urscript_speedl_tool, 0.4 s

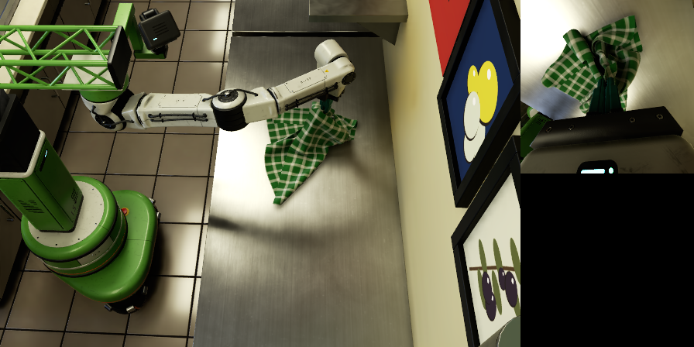R 153 1295 1087, 0 100 0, 85 0 -52, 4. Camera 2339, -4 84 54, 100 5 0

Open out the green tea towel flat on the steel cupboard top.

speedl(in_tool([0.002, 0.055, 0.180, 0.00, 0.00, 0.00]), a=5)
rq_move(255)
